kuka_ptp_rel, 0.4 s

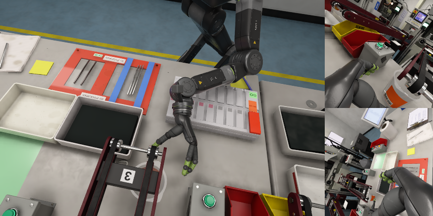R joints 110 19 -61 119 -120 87 -10, 390 98 490, 33 92 -19, 83 -38 -41, 96, tips 15 -12 123, 21 106 124, 4 106 125, -13 107 122, -28 104 102. L joints 29 42 -18 78 -20 -64 147, 604 575 75, 88 24 -41, 26 -97 0, 96, tips 15 12 123, 21 -106 124, 4 -107 125, -12 -106 122, -28 -102 103. Torso joints 311. Camera 757 706 641, -35 -43 -83, -82 56 5

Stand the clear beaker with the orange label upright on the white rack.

L: PTP_REL {A1 1.45, A2 -0.83, A3 -0.44, A4 -2.57, A5 -0.57, A6 1.34, A7 0.06}
